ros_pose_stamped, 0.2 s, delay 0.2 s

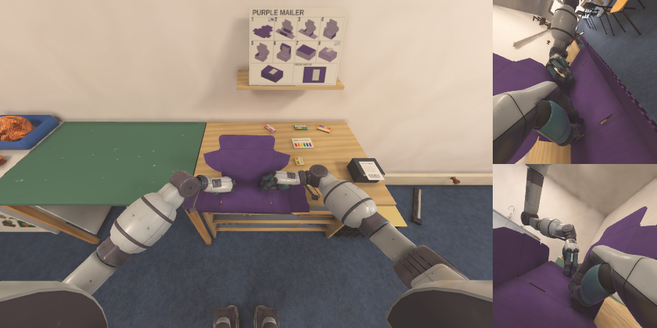R 549 -91 828, 1 70 -71, 2 71 70, 0, tips 21 53 152, 30 64 154, 7 60 153. L 551 101 826, 46 -4 -89, -15 98 -12, 0, tips 25 -48 152, 31 -66 154, 7 -64 154. Base. Head 0 50. Camera 104 0 1543, 64 0 -77, 0 -100 0
right_pose: {position: {x: 0.5491, y: -0.0910, z: 0.8284}, orientation: {x: -0.009, y: -0.925, z: -0.381, w: 0.001}}
right_gripper: {position: 0.0000}
right_thumb: {thumb_x: 0.0207, thumb_y: 0.0532, thumb_z: 0.1520}
right_index: {index_x: 0.0299, index_y: 0.0639, index_z: 0.1545}
right_middle: {middle_x: 0.0065, middle_y: 0.0604, middle_z: 0.1525}
left_pose: {position: {x: 0.5510, y: 0.1006, z: 0.8256}, orientation: {x: -0.086, y: 0.967, z: -0.041, w: 0.234}}
left_gripper: {position: 0.0000}
left_thumb: {thumb_x: 0.0246, thumb_y: -0.0483, thumb_z: 0.1517}
left_index: {index_x: 0.0308, index_y: -0.0658, index_z: 0.1536}
left_middle: {middle_x: 0.0070, middle_y: -0.0637, middle_z: 0.1536}
base: {forward: 0.0000, left: 0.0000, turn_left: 0.000}
head: {pan: -0.001, tilt: 0.874}

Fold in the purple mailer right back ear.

right_pose: {position: {x: 0.5337, y: -0.1360, z: 0.8277}, orientation: {x: -0.013, y: -0.925, z: -0.381, w: -0.001}}
right_thumb: {thumb_x: 0.0253, thumb_y: 0.0827, thumb_z: 0.1377}
right_index: {index_x: 0.0286, index_y: 0.0424, index_z: 0.1444}
right_middle: {middle_x: 0.0069, middle_y: 0.0534, middle_z: 0.1487}
left_pose: {position: {x: 0.5515, y: 0.1020, z: 0.8103}, orientation: {x: -0.082, y: 0.969, z: -0.035, w: 0.230}}
left_thumb: {thumb_x: 0.0255, thumb_y: -0.0764, thumb_z: 0.1395}
left_index: {index_x: 0.0291, index_y: -0.0477, index_z: 0.1453}
left_middle: {middle_x: 0.0071, middle_y: -0.0548, middle_z: 0.1492}
base: {forward: 0.0002, left: 0.0001, turn_left: 0.000}
